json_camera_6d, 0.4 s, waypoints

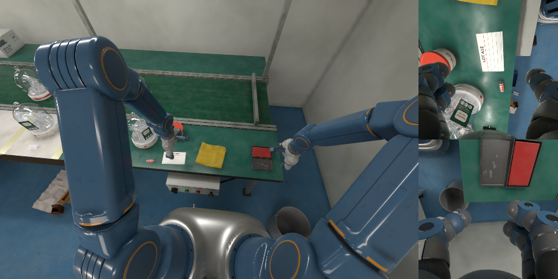R 335 82 757, 2 41 91, 10 -91 40, 40, tips 0 -32 116, 15 30 118, -15 31 118. L -166 23 778, 2 41 91, -10 91 -40, 89, tips 0 57 116, 15 -55 118, -15 -55 117. Camera 847, 0 -56 -83
{"right": {"position": [0.335, 0.082, 0.757], "rotation": [-0.995, -0.080, 0.057, 0.097, -0.910, 0.404], "gripper": 0.040, "thumb": [0.000, -0.032, 0.116], "index": [0.015, 0.030, 0.118], "middle": [-0.015, 0.031, 0.118]}, "left": {"position": [-0.166, 0.023, 0.778], "rotation": [0.995, 0.082, -0.056, -0.097, 0.910, -0.403], "gripper": 0.089, "thumb": [0.000, 0.057, 0.116], "index": [0.015, -0.055, 0.118], "middle": [-0.015, -0.055, 0.117]}}

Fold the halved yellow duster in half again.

{"done": true}
